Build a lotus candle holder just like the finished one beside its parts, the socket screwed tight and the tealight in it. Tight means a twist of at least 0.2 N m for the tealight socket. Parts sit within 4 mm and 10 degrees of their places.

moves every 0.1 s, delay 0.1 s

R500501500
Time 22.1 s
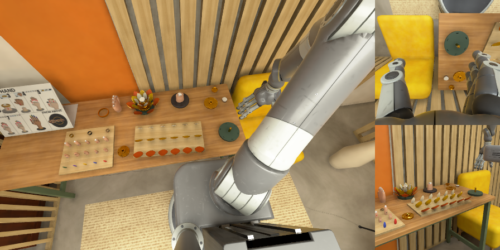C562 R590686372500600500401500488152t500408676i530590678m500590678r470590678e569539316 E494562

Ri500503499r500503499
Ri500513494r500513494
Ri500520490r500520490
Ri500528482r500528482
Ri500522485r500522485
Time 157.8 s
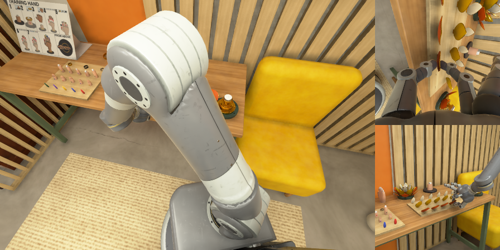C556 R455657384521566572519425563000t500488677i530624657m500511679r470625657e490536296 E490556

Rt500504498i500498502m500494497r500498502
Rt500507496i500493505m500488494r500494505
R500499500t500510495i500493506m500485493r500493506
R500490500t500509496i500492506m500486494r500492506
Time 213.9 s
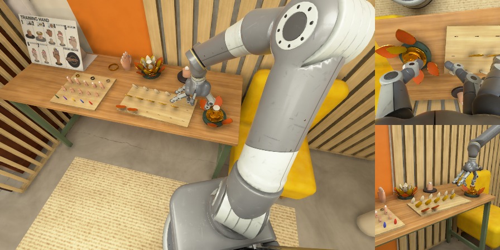C556 R507660389504599511410499544044t500457676i530625657m500524678r470624658e545534314 E490556

R461502496507525502500t500512500m500495500
R461503496507524502500t500512500m500497500
R461503496508522503500t500513500e478498498
R462503496508521503500t500513500e478498498
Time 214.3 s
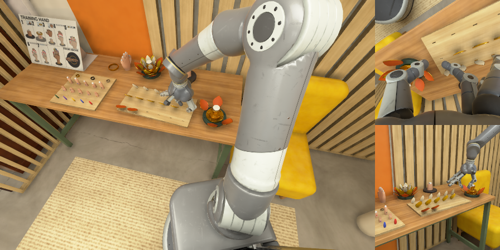C556 R489661388506598519432490573026t500470676i530625657m500519678r470624658e534533314 E490556

R462503495508520503500t500503499i500499501m500494498r500501499e476499498
R460503495509520503500t500509497i500494505m500483494r500498502
R460504495510519503500t500503499i500499500m500497499r500501499
R460504495511518504500t500511497i500496503m500490496r500499501
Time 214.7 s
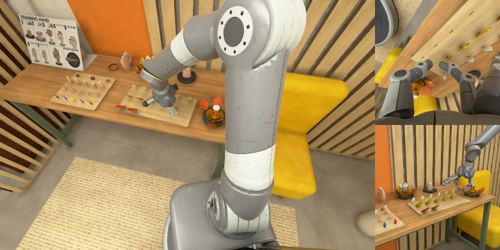C556 R472662386509595530458477588006t500479674i530621660m500509675r470622659e521534314 E490556

R458504495511518504500t500500501i500504497m500510503r500503497
R456504495512518504500
R455505495513517505500
R454505494514515505500t500498501r500503497
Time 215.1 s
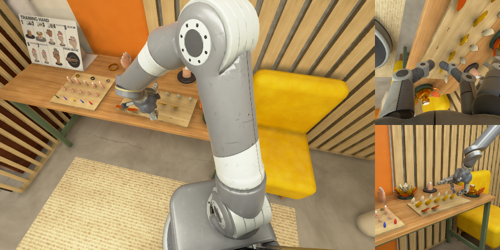C556 R453663384513589543485459590013t500480675i530625657m500517677r470622659e506537314 E490556

R454505494515514505500e462514499
R453506494516514505500e461517499
R454506495516512505500r500504496
R455507495516510504500
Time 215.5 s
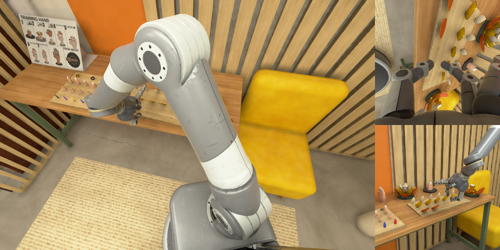C556 R432665382517579559508439579015t500479675i530625657m500518678r470622659e488545314 E490556

R459508496515508503500
R466508498514506502500
R477508502511504502500
R490509506506502501500
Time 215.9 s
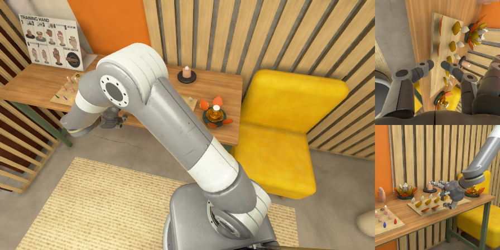C556 R417668381521567571518425564015t500479676i530625657m500518678r470622659e472556311 E490556

R499509508
R502508508
R502506505
hold
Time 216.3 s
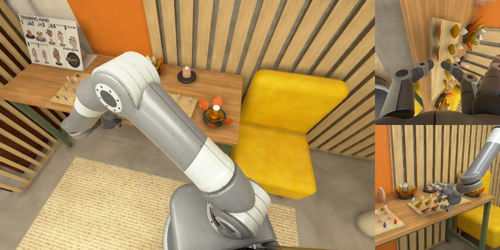C556 R417671384522565572518424563015t500479676i530625657m500518678r470622659e470558312 E490556

hold
hold
R503506507
R506512513500499501500
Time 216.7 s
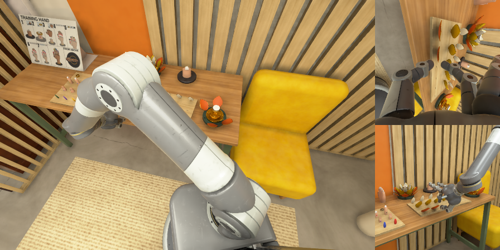C556 R417672386522565573518424563015t500479676i530625657m500518678r470622659e470559313 E490556

R506515516
R506515516t500503500m500497500r500503497
R505514514t500504500m500496500
R504512512t500504500
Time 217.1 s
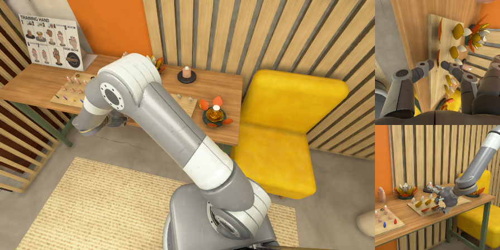C556 R420678392521566573518425563012t500481676i530625657m500516678r470622660e470563317 E490556

Rt500504500m500496500r500503497
R501503502t500504500m500496500
Rt500504500m500496500
Rt500504500m500496500
